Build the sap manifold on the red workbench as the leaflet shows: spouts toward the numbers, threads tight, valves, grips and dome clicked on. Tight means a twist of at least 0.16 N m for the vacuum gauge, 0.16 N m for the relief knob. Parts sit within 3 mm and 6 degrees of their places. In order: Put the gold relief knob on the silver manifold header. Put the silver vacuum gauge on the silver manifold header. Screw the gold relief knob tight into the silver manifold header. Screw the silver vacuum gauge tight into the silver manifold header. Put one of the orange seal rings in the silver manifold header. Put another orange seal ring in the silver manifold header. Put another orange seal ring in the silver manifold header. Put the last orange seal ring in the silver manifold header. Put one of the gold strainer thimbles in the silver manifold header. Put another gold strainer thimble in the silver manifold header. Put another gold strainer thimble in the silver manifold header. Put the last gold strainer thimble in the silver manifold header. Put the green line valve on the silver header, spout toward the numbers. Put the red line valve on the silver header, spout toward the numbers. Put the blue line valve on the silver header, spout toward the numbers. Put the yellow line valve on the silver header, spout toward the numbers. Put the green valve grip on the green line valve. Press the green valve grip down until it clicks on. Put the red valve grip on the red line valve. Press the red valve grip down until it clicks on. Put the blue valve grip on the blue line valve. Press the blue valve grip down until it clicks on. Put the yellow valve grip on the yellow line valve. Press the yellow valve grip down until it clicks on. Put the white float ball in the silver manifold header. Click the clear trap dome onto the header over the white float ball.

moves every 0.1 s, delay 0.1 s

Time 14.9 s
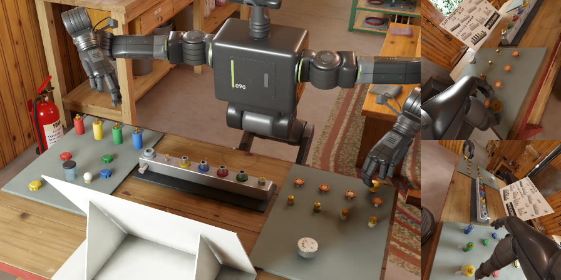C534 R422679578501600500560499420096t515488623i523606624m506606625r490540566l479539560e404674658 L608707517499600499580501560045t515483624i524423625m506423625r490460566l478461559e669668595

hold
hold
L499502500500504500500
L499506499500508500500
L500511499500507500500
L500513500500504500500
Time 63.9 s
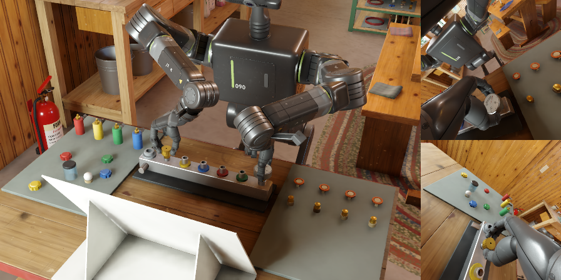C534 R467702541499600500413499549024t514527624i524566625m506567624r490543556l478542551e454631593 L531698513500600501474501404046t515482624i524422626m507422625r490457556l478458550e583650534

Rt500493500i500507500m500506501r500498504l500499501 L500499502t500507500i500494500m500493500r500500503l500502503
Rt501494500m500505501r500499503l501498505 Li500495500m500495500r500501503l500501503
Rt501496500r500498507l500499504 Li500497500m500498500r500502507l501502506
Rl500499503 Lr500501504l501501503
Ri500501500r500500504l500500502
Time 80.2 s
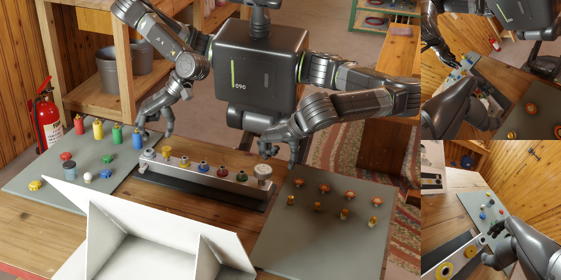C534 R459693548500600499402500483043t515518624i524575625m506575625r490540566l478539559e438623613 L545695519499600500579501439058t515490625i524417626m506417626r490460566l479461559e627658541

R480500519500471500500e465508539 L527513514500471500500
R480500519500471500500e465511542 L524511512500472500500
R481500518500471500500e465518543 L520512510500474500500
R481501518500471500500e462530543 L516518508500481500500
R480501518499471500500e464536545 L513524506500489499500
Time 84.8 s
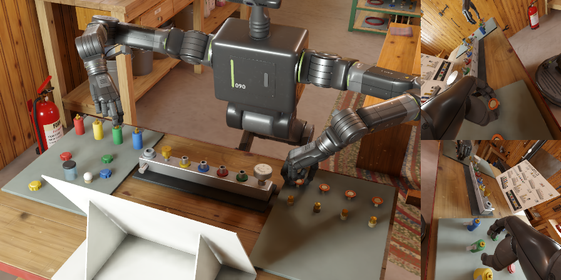C534 R425699578501600500546499411043t515518624i524575625m506575625r490540566l478539559e406666674 L559716524499600500599501484022t515473625i524435626m506435626r490460567l479461559e649668557

Lt500495498i500502499m500503498r500500499
Lt501491497i499505498m500506497r500500497l500500497
Lt501487497i499506498m500507498
Lr500500497
Lt500492498i500503499m499504499r500500497l501499498
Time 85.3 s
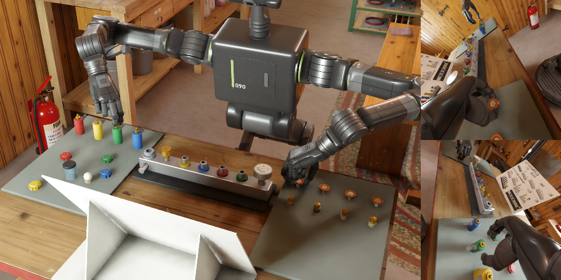C534 R425699578501600500546499411043t515518624i524575625m506575625r490540566l478539559e406666674 L559717525500600500599500484020t516472624i524437625m507436625r490460564l479461557e649668557

Lm499505498r500500497l501499498
Lr500500497l501499498
Lr500500497l500500498
hold
L500493500r500499497l500500498
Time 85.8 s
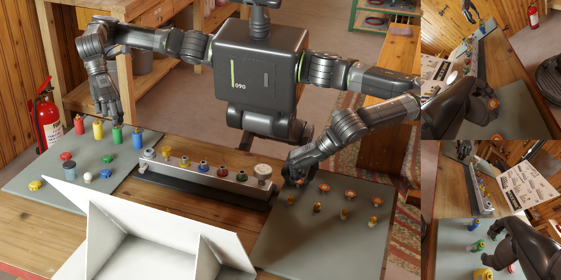C534 R425699578501600500546499411043t515518624i524575625m506575625r490540566l478539559e406666674 L559716525500600500599500484021t515472624i524437625m506436625r490460559l479460554e649668557

L500484500
L497471500500499500500
L494458499500498500500r500499499l500499499
L487453498500496500500
L479455498500494500500e483481488
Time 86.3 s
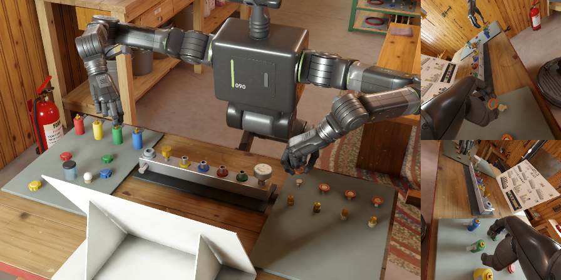C534 R425699578501600500546499411043t515518624i524575625m506575625r490540566l478539559e406666674 L557704524499600500599501486021t515472624i524437625m506436625r490459557l479459551e648666556

L476466498500490500500t500491498r499499499e484481489
L477477497500485500500e487484492
L478487497500481500500e489486494
L476492497500480500500
L473495497499480500500
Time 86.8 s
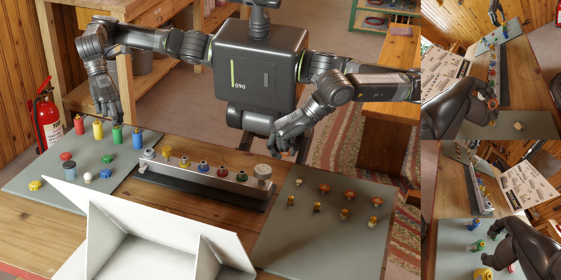C534 R425699578501600500546499411043t515518624i524575625m506575625r490540566l478539559e406666674 L546691522500600500600500509020t515472624i524437625m506436625r490458556l478458551e641657551

L469498496499480500500
L467498496499479501500
L468500496500480501500t500490497i499504499r500499500e473480490
L472501497500480501500t500489497m500506498
L478502498500480500500t500488497i499505499
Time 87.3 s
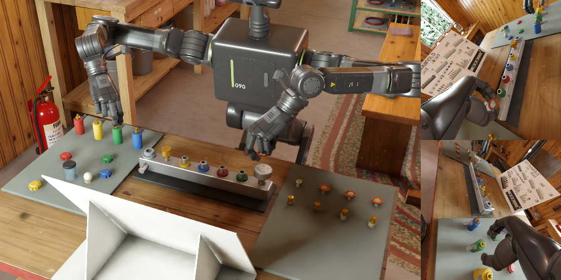C534 R424699578501600500546499411043t515518624i524575625m506575625r490540566l478539559e406666674 L530691520500600500590500543020t515471624i524437625m506436625r490457556l478458551e630649546

L480506499499482500500
L478512498499488500500m500507497
L480517498500493500500
L488518498500496501500
L496515499
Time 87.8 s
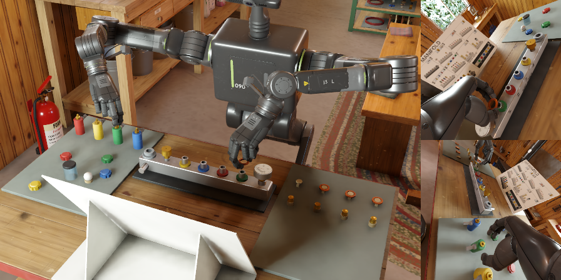C534 R424699578501600500546499411043t515518624i524575625m506575625r490540566l478539559e406666674 L519697519500600500578500562020t515471624i524437625m506436625r490457556l478458551e616644541

L500510501
R502498501 L501507501
L501504501
L501502500
hold
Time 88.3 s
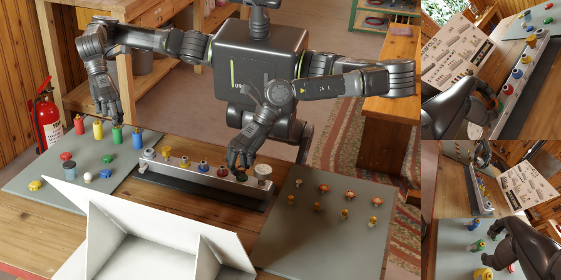C534 R424699578501600500546499411043t515518624i524575625m506575625r490540566l478539559e406666674 L519701519500600499578501563020t515471624i524437625m506436625r490457556l478458551e616646540

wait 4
L502499500
hold
hold
hold
L503501501
L504502501
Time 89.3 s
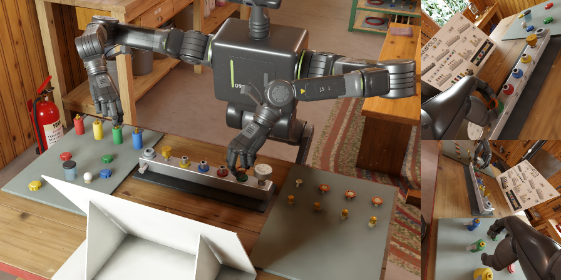C534 R424699578501600500546499411043t515518624i524575625m506575625r490540566l478539559e406666674 L519701519500600499578501563020t515471624i524437625m506436625r490457556l478458551e617646540

L503502500
hold
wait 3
L501499501
L501500501
L501501501
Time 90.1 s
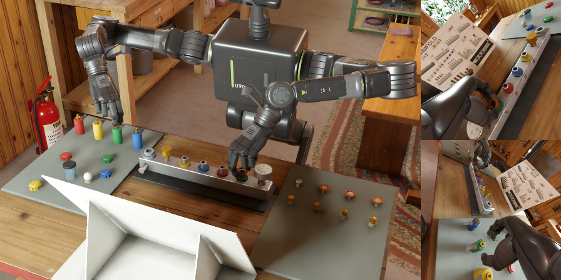C534 R424699578501600500546499411043t515518624i524575625m506575625r490540566l478539559e406666674 L519702519500600499578501563020t515471624i524437625m506436625r490457556l478458551e617647540

L501503501
L501503501e499499500
L501503501e499499500
L501503500e499499500
L501505500
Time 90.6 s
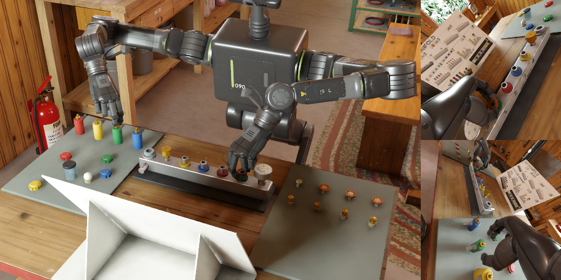C534 R424699578501600500546499411043t515518624i524575625m506575625r490540566l478539559e406666674 L519704519499600499578501563020t515471624i524437625m506436625r490457556l478458551e617646540

L501505500
L501504501
hold
L502500501
L501499501
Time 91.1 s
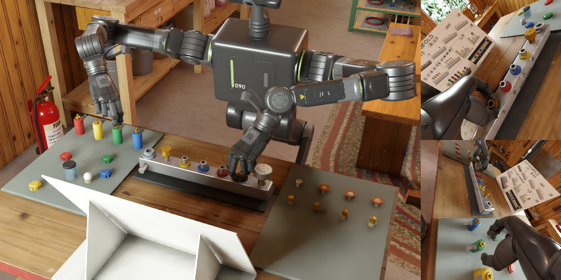C534 R424699578501600500546499411043t515518624i524575625m506575625r490540566l478539559e406666674 L519706519499600499578501563020t515471624i524437625m506436625r490457556l478458551e616647540

hold
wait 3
Lt502489497
L502499500t501492498i499503499m500505498
Lt500498500i500501500m500501500
Lt500501500i500499500m500499500
